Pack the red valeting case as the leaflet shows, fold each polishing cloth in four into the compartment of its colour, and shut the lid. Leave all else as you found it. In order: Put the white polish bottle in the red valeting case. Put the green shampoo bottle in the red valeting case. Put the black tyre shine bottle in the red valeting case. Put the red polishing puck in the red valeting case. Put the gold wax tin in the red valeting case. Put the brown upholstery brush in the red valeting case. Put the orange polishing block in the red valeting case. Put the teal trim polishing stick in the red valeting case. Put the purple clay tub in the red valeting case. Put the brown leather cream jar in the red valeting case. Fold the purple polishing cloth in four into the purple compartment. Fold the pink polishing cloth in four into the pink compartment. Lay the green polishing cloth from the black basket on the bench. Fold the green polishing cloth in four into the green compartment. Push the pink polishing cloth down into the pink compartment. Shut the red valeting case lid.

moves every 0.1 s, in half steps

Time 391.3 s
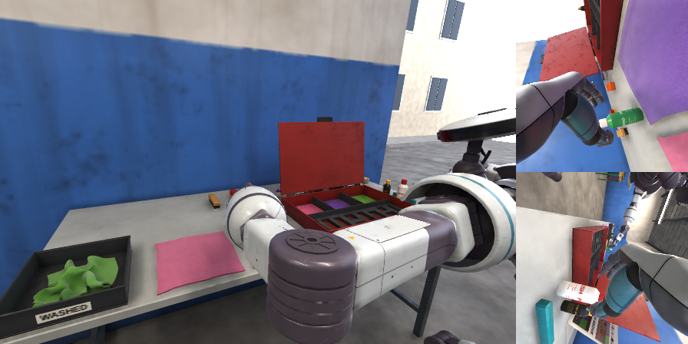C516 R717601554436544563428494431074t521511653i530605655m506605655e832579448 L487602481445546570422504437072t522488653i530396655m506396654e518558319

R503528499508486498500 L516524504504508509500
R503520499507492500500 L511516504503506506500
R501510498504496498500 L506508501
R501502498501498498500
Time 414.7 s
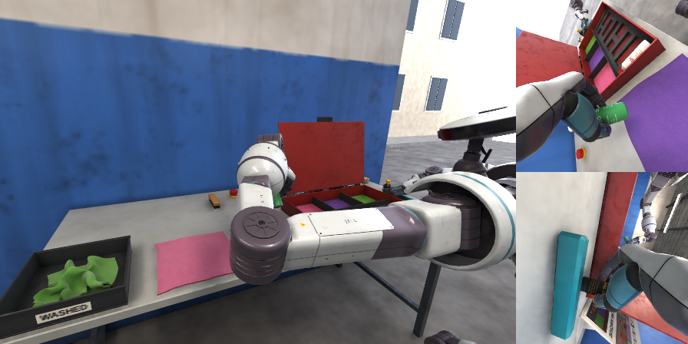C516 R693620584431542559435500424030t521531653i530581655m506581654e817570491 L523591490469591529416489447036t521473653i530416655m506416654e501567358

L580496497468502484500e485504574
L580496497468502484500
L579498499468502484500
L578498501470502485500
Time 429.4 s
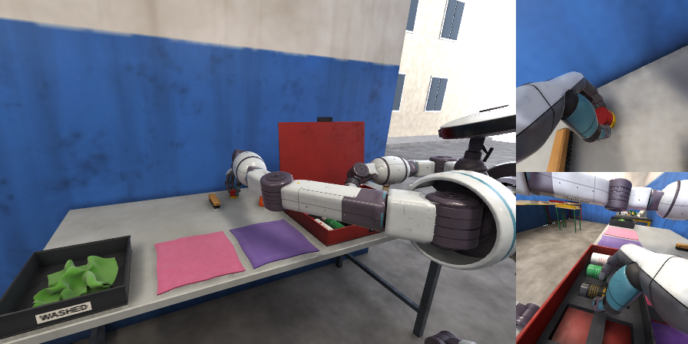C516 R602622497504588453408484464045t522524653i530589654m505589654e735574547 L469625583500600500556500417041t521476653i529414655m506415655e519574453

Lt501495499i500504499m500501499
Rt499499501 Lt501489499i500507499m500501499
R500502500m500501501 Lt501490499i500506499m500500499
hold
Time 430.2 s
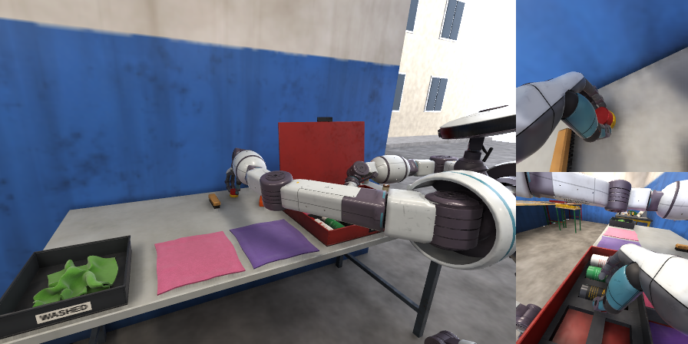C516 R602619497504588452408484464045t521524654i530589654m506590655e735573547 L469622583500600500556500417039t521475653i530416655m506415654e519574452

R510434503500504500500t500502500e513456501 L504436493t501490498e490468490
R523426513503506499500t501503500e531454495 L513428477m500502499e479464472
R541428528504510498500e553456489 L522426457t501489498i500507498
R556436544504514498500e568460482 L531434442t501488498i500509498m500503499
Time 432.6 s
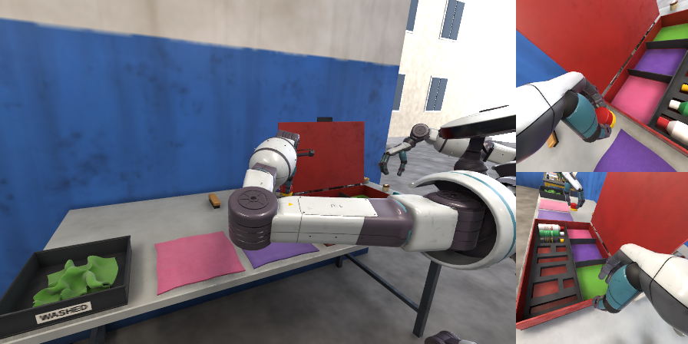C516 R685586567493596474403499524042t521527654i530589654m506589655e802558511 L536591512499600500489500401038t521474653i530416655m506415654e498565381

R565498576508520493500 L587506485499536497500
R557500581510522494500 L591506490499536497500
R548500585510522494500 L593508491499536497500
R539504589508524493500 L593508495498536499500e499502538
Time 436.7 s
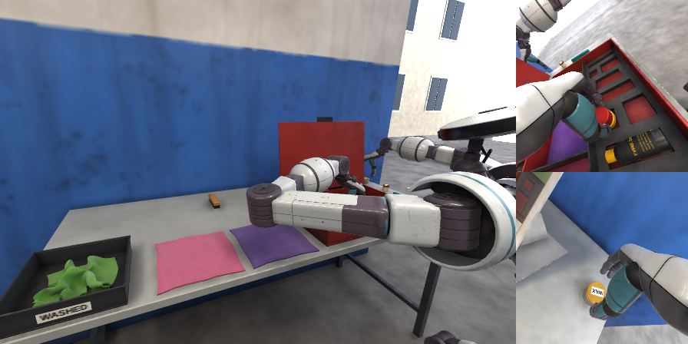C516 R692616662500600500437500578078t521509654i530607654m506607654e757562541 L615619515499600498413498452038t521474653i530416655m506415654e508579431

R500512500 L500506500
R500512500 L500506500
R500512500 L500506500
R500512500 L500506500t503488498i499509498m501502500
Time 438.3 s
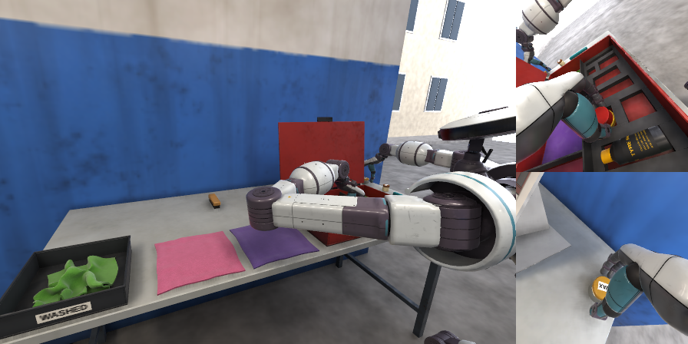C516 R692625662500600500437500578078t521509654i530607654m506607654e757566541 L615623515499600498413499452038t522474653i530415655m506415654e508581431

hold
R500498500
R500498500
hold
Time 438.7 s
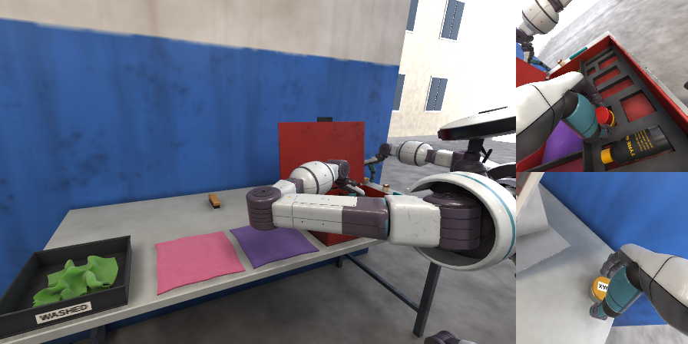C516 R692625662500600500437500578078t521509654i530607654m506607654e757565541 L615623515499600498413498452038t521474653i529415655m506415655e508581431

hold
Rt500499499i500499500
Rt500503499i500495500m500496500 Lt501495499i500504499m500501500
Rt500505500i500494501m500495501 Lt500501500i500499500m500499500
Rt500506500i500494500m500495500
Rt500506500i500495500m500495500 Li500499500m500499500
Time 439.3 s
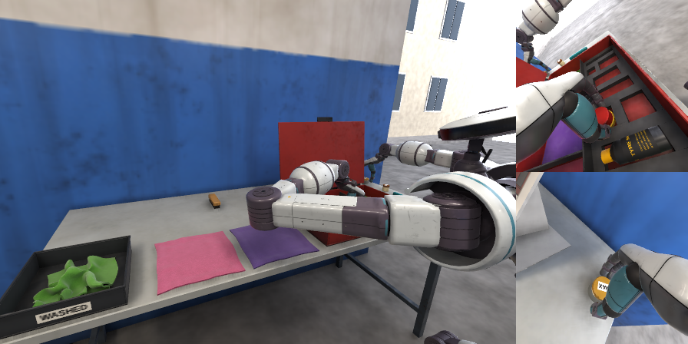C516 R692625662500600500437500578069t521513653i530601655m506603655e757565541 L615623515499600498413498452041t521476653i530414655m506414655e508581431

Ri500495500m500495500 Lt500501500i500499500m500499500
Rt500504500i500495500m500495500 Li500498500m500498500
Rt500504500i500495500m500495500 Lt500505500i500494500m500494500
Rt500504500i500495500m500495500 Li500492500m500493500
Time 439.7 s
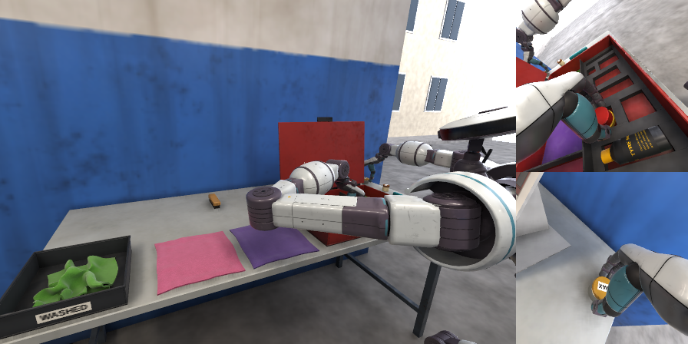C516 R692625662500600500437500578058t521518653i530595655m506597654e757565541 L615623515499600498413498452045t521477653i530412655m506412655e508581431

Rt500504500i500495500m500495500 Lt500502500i500493500m500495500
Rt500504500i500495500m500495500 Lt500499500i500497500m500497500
Rt500499500i500501500m500499500 Lt501497500i500501500
Rt500505500i500497500m500499500 Lm499499500
Rt501511499i500494499m500498499 Lt500499500i500501500m499499500
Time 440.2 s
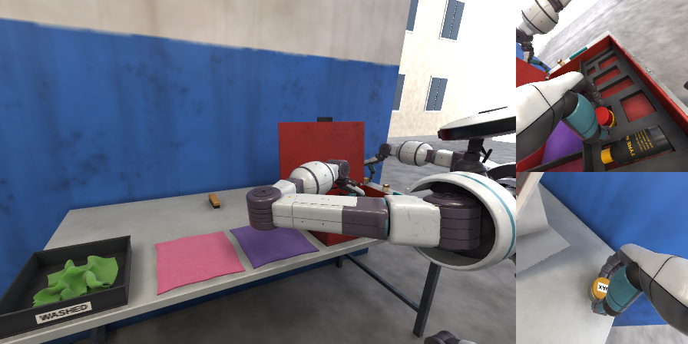C516 R692625662500600500437500578052t521520653i530592655m506593655e757565541 L615623515499600498413498452050t521477653i530407655m506406655e508581431

Rt501515498i500491498m500496498
hold
Rt501515498i499490498m500494499
hold
hold
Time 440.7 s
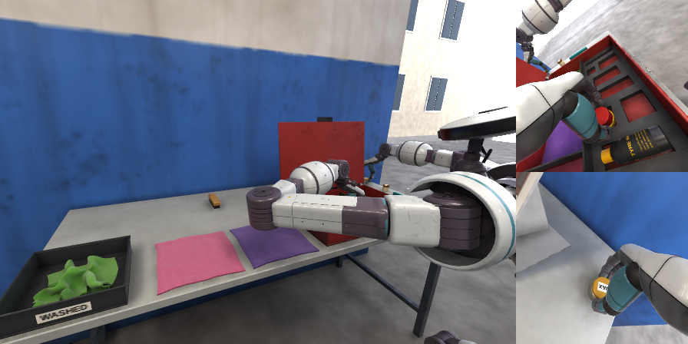C516 R692625662500600500437500578050t522521653i530591654m506592654e757566541 L615623515499600498413498452051t521477653i530407655m505406655e508581431

R500484500 L500484500m500501500
R501464498 L499466502m501501500
R503440495 L496442500
R506428485 L490430497
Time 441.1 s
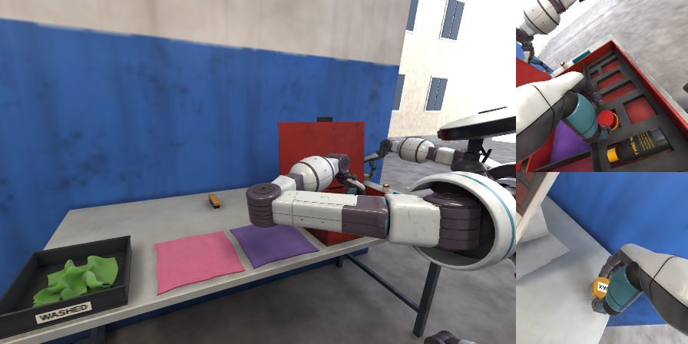C516 R693617662500600500437500578050t522521653i530591654m506592654e758563541 L614615515499600498413498452050t521477653i530407655m506407655e508578431

R514426464e544462479 L468424491e489462480
R520432440 L444428484e482464460
R526442423 L426434481e479472444
R525450415 L418446478e479480440
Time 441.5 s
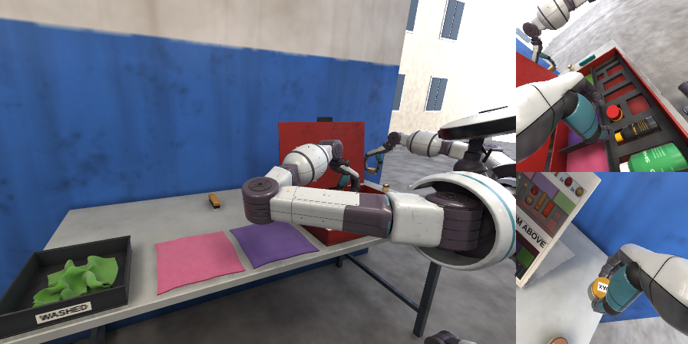C516 R697603649500600501437500578050t522521653i530591654m506592654e771556534 L602600512499600499412499452050t521477653i530407655m506407655e504572424

R526462411 L410458480e480484435
R525470408497498501500 L406466483e482490434
R523472407497492501500 L403472484e486492436
R519476407497484501500t499515498 L400480482501502503500e487494437
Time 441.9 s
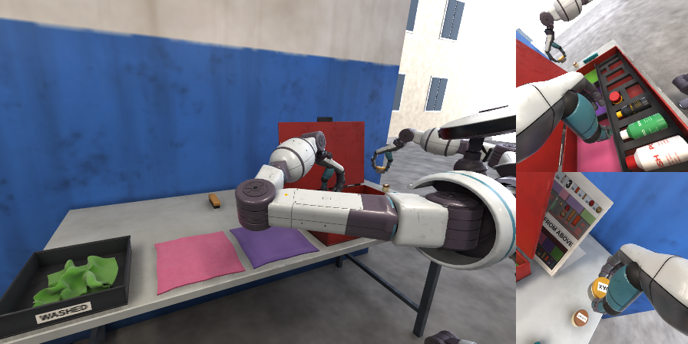C516 R702596629500600501434499575050t522521653i530591654m506592654e788554523 L582593508500600499412499452050t521477653i530407655m506407655e501569410

R517484406497480501500 L399488483502502504500e489498438
R513482406497478501500 L399488488503502502500e492498445
R507484403497478501500 L400492489503502502500e494498450
R504488401496480500500 L399492491502502504500e495498456
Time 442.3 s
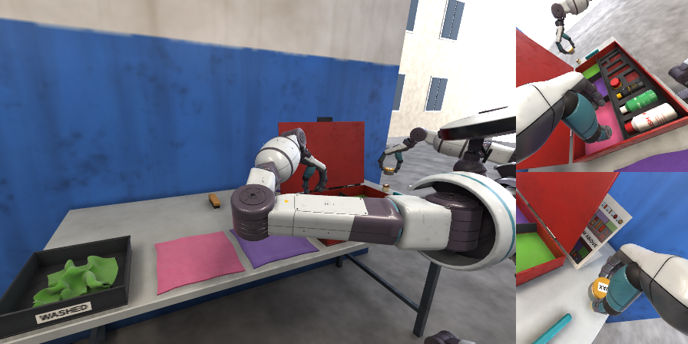C516 R704593609500600501424499565050t520521653i530591654m506592654e800556513 L561591505499600502412500453050t521477653i530407655m506407655e499569397

R498488402496480500500 L398490492502500504500e498498464
R494490402497480501500 L399492495502500504500e498498467
R491494400497478501500 L398496497502502504500e499498474
R488492401497478501500 L399496504505502503500
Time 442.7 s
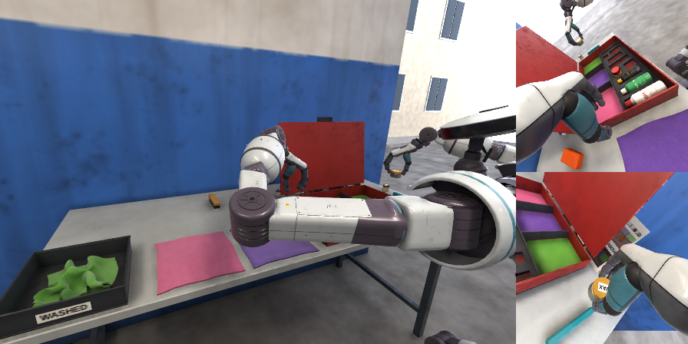C516 R703591588500600501415499553050t520521653i530591654m506592654e808558503 L540589504497600505411500454050t521477653i530407655m506407655e498568390

R484494403498478499500 L400498509504502505500
R479494405497478501500 L400496517504502505500
R472496408497476501500 L406496531504502505500
R465500408496474500500t502515498i500491499 L413500547506502506500e501496538
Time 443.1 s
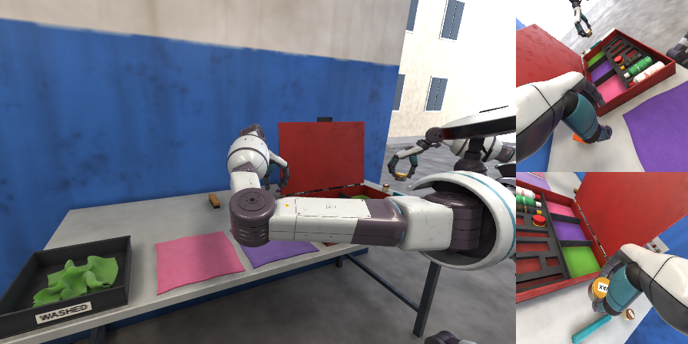C516 R698590568500600501408500538050t520521653i530591654m506592654e813560497 L519588509496600509410500456050t521477653i530407655m506407655e498569391

R457502411496472500500 L428504565508502507500e503496555
R450502414497472501500 L441508579510502506500e506500566
R445502420497474501500 L450514587510504506500e510504575
R441504422497476501500 L454520589510504506500e512504576
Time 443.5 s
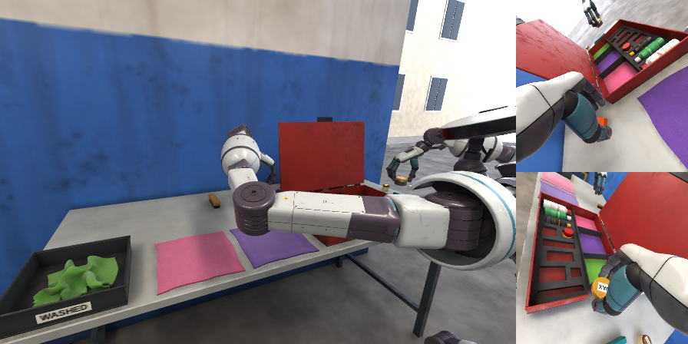C516 R687590550500600501402500520050t521521653i530591655m506592654e812560498 L506590525494599515409501458050t521477653i530407655m506407655e499569404

R436506422497476501500e480490527 L457526591509502508500e515506578
R434506425498476499500e474484533 L460526590509502508500e519506580
R431504428499476502500e469480538 L464530590509502505500e522504582
R430508430499478502500 L467536589507500504500e526504584
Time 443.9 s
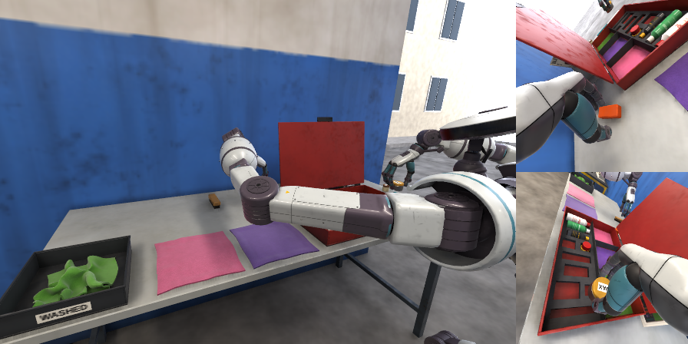C516 R673591534500600500400500503050t521521653i530591655m506592655e807557505 L497596544492597521408501460050t521477653i530407655m506407655e503570421

R428508433499478502500 L476542586504500505500e530504584
R427508435497478501500 L486544577e531506578
R426508437497478501500 L493544565e529506565
R426510437499476502500 L496538551
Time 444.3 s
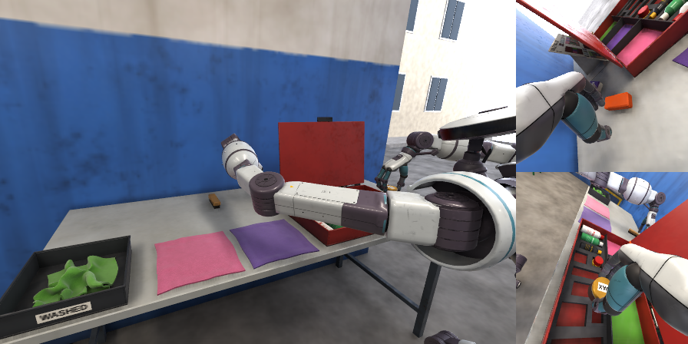C516 R660593522501600500401501489050t521521653i530591655m506592655e796553516 L494604558491597522408501460050t521477653i530407655m506407655e510572438

R425510438499476502500 L499526538
R425512438499478502500 L500520528
R424516440499482502500 L500510516
R423520442499486502500e417484552
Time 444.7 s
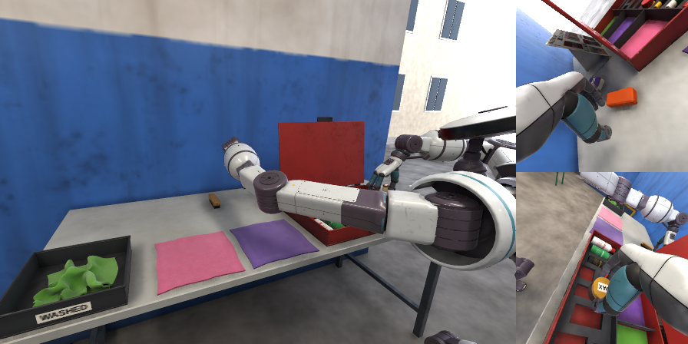C516 R642597508501600500404501472050t521521653i530591655m506592655e780550528 L494609564490597522408500460050t521477653i530407655m506407655e514572444

R422524444499488502500e412482549 L500500500
R424530447501488503500e410490545
R434542455499488502500e417504540
R445548466499490502500e428512533
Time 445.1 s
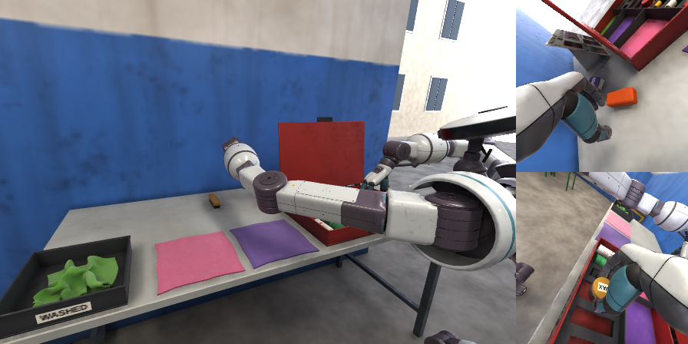C516 R627604497501600500407501464050t521521653i530591655m506592655e761547538 L494609564490597522408500460050t521477653i530407655m506407655e513572444

R465554480e453518521
R481552489501498503500
R493544496
R498532499
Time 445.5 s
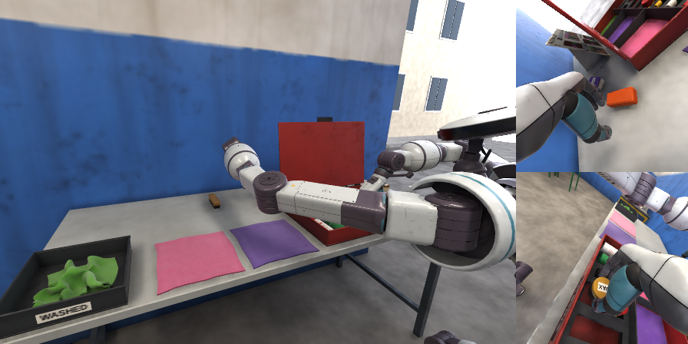C516 R623614495500600500407500462050t521521653i530591655m506592655e754551541 L494608564490597522408500460050t521477653i530407655m506407655e513573444

R500518500
R500504500500500500500
hold
hold
hold
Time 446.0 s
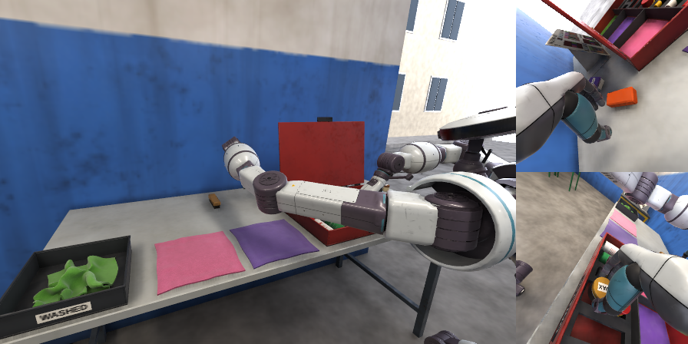C516 R623616495500600500407500462050t521521653i530591655m506592655e754553542 L494609564490597522408500460050t521477653i530407655m506407655e513573444

R500500500
R499502502501500498500
R497506501
R498506499502500497500
R498506499
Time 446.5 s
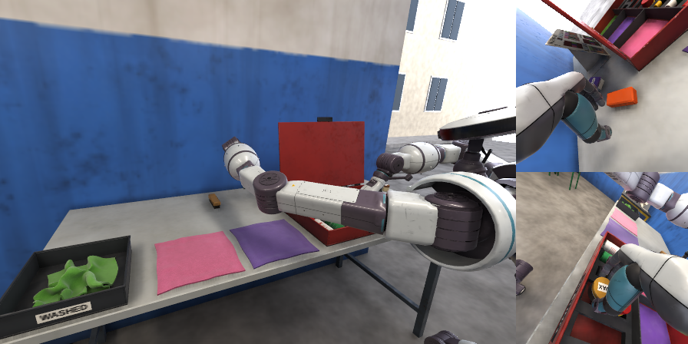C516 R623617495502600500407502462050t521521653i530591655m506592655e753553542 L494609564490597522408500460050t521477653i530407655m506407655e513573444

R498506499502500497500
R500508500
R500508500502500497500
R500510500
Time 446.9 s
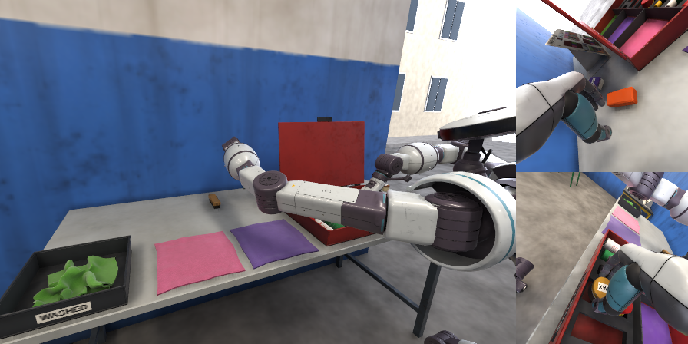C516 R623618495504600502408504462050t521521653i530591655m506592655e751553543 L494609564490597522408500460050t521477653i530407655m506407655e513573444

R500510500
R500510500e500498500
R500510500
R500510500
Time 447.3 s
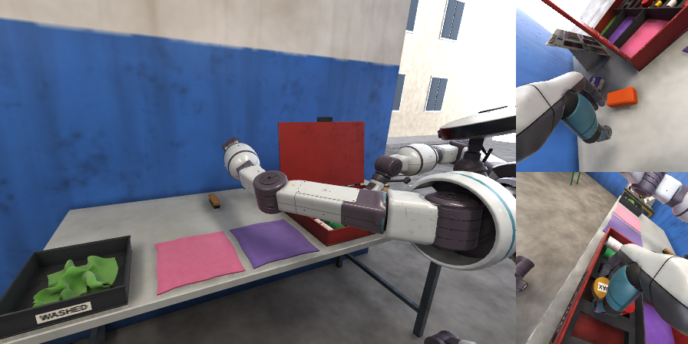C516 R623620495504600502408505462050t521521653i530591655m506592655e750553543 L494608564490597522408500460050t521477653i530407655m506407655e513572444

R501512498
R500510500
R500510500
R500508500
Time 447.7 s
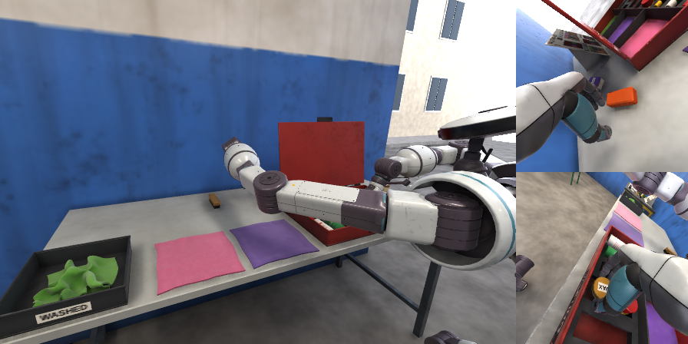C516 R623623495504600502408505462050t521521653i530591655m506592655e750554543 L494609564490597522408500460050t521477653i530407655m506407655e513572444

R500508500
hold
R500500500
hold
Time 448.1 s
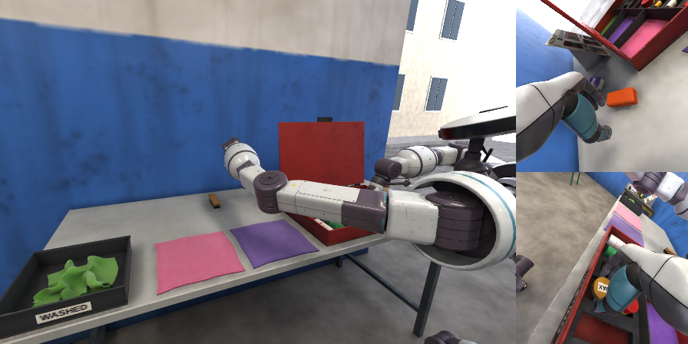C516 R623623495504600502408504462050t521521653i530590655m506592654e750555543 L494608564490597522408500460050t521477653i530407655m506407655e513572444

R500500500
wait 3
Rt501510499i499494499m500496499
Rt500503500i500498500m500499500
Rt500499500i500501500m500501500
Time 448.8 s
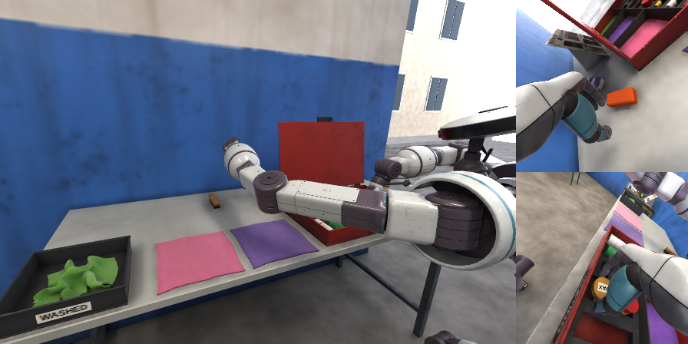C516 R623623495504600502408505462051t521520653i530591655m506592655e750554543 L494608564490597522408500460050t521477653i530407655m506407655e513572444

hold
Ri500501500m500501500
Rt500499500i500502500m500501500
Rt500497500i500504500m500504500
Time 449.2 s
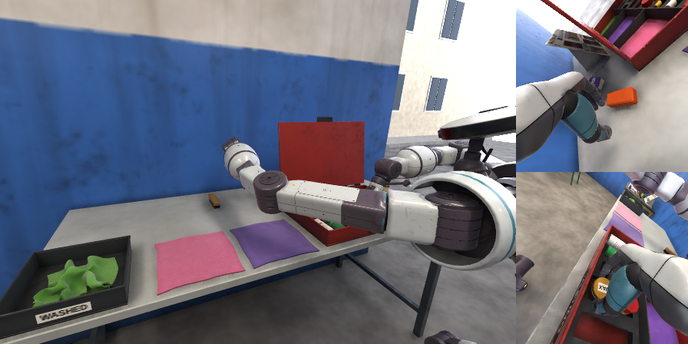C516 R623623495504600502408505462054t521518653i530592655m506594655e750554543 L494608564490597522408500460050t521477653i530407655m506407655e513572444

Rt500496500i500509500m500505500
Ri500509500
Rt500499500i500507500m500503500
Rt500501500i500502500m500502500
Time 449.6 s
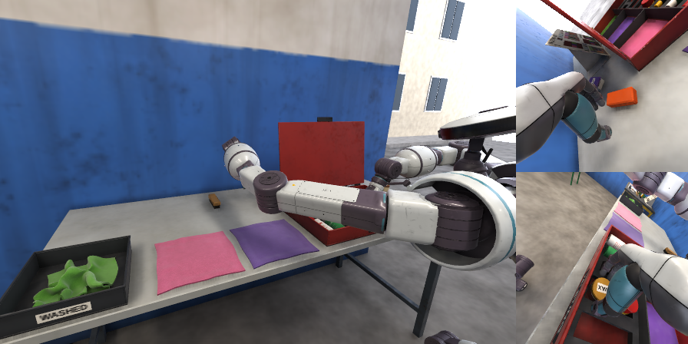C516 R623623495504600502408504462064t521515653i530601655m506598655e750554543 L494608564490597522408500460050t521477653i530407655m506407655e513572444

Rt500502500i500498500m500502500
hold
hold
hold
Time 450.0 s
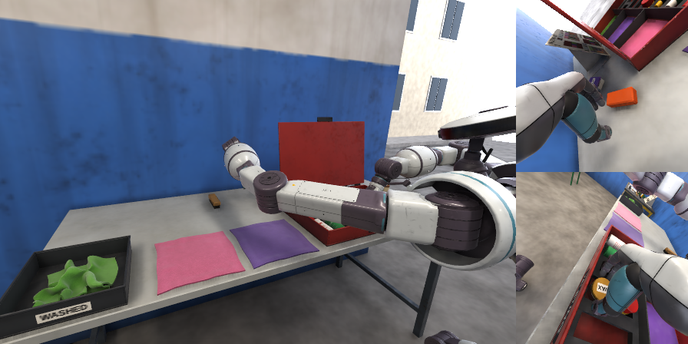C516 R623623495504600502408504462062t521517653i530599655m506599655e750554543 L494608564490597522408500460050t521477653i530407655m506407655e513572444

R500484500
R500466500
R502444501
R509430505m500499500e514466492
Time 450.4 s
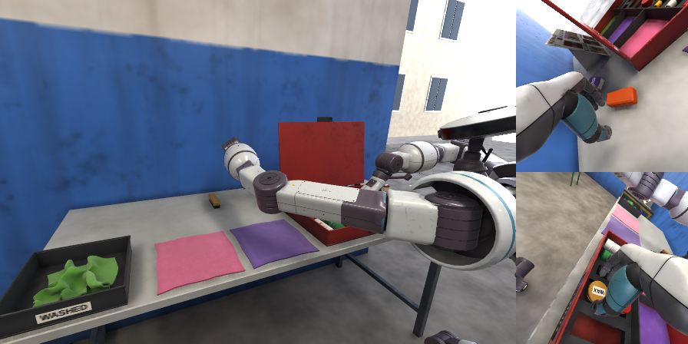C516 R623614495504600502408505462062t521517653i530599655m506600655e751552542 L494609564490597522408500460050t521477653i530407655m506407655e513572444

R528428523e541468480
R551434541e567482472
R567448552e584500465 Le500498500
R573460558e586508462
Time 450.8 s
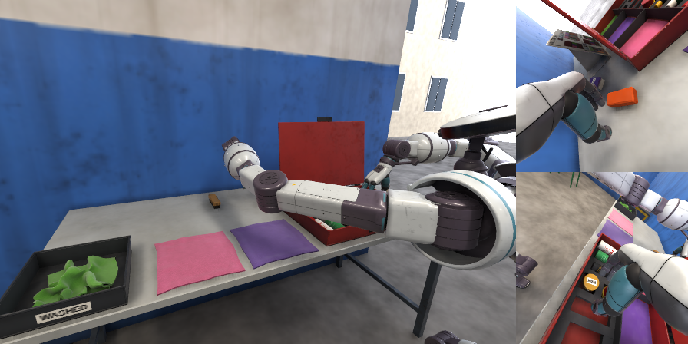C516 R632602503504600502407504462061t521517653i530599655m506599655e764547537 L494608564490597522408500460050t521477653i530407655m506407655e513572444

R575472562e581512459
R574476563e578510457
R576486564500502496500
R576490569501502494500
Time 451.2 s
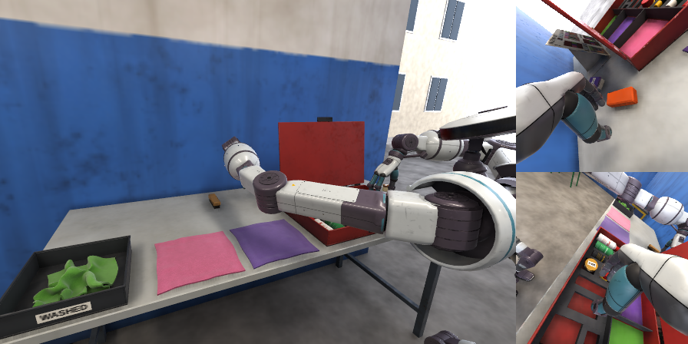C516 R648597516504600502407504463061t521517653i530599655m506599655e781551528 L494608564490597522408500460050t521477653i530407655m506407655e513572444

R575496571502502492500
R573496570502500492500e544508468
R572498571502500492500e539504469
R571498573504500493500e535506472
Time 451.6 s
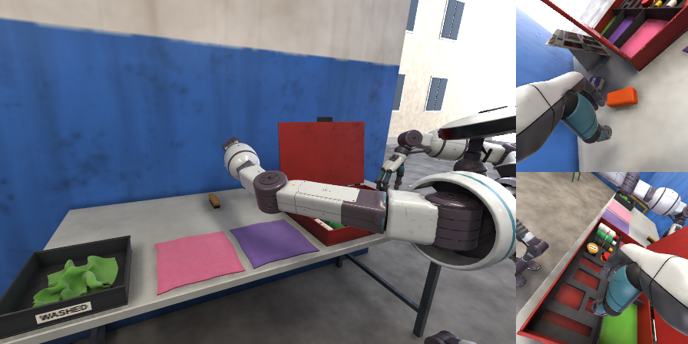C516 R666596532508600503407509463061t521517653i530599655m506599655e791553520 L494609564490597522408500460050t521477653i530407655m506407655e513572444

R571500573504502493500e528508475
R569498572504502493500e524506479
R569500572502502492500e520506481
R570500575502500492500
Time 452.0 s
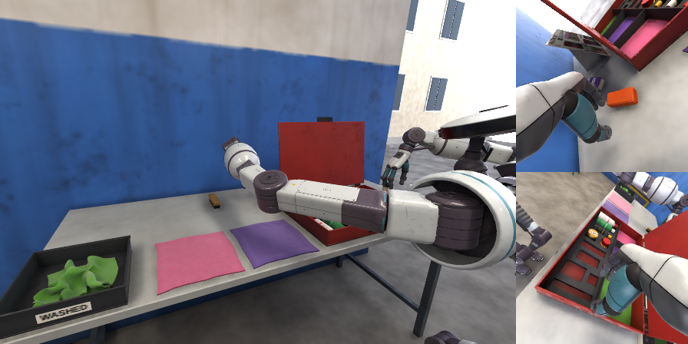C516 R681595547512599505408513464061t521517653i530599655m506599655e797555515 L494608564490597522408500460050t521477653i530407655m506407655e513572444

R571502573502500492500
R569500572504500493500
R569506572504502493500
R568510574e508502491
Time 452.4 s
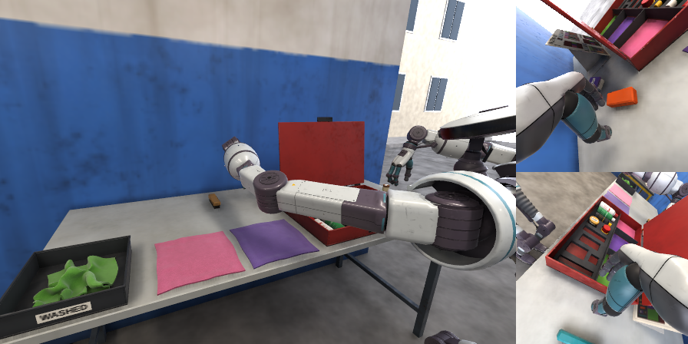C516 R695596563516599507408517465061t521517653i530599655m506599655e800557512 L494608564490597522408500460050t521477653i530407655m506407655e513572444

R568518574503500495500e506500494
R568522574503500495500e505502496
R566530566
R559534557502500497500
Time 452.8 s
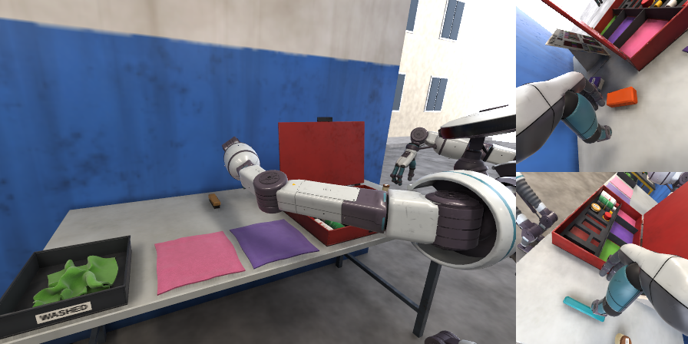C516 R709601577517598507408519465061t521517653i530599655m506599655e802558511 L494609564490597522408500460050t521477653i530407655m506407655e513572444

R551538541502500497500
R539538525502500497500
R527532513
R515526506
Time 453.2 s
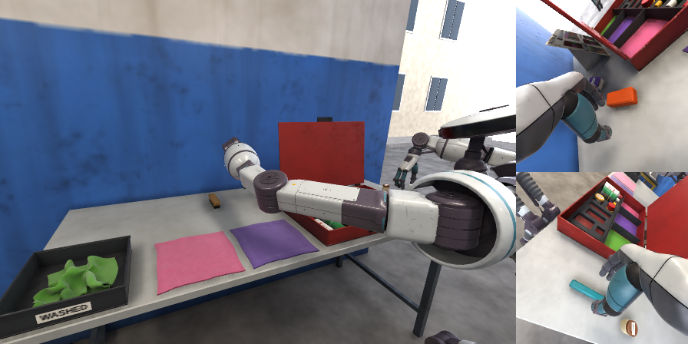C516 R717608582519598508408520465061t521517653i530599655m506599655e803560510 L494608564490597522408500460050t521477653i530407655m506407655e513572444

R505516503
hold
hold
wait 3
R503500499 B500501500
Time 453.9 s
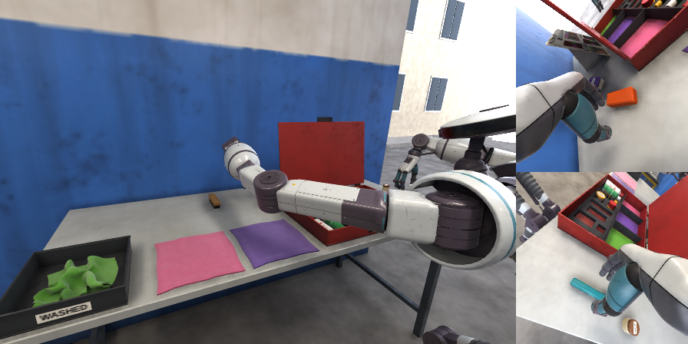C516 R717609582519598508409521465061t521517653i530599655m506599655e803561509 L494608564490597522408500460050t521477653i530407655m506407655e513572444

R506500501 B501502500
R508500502 B501504500
R508500502 B501505500
R511500502 B501506500
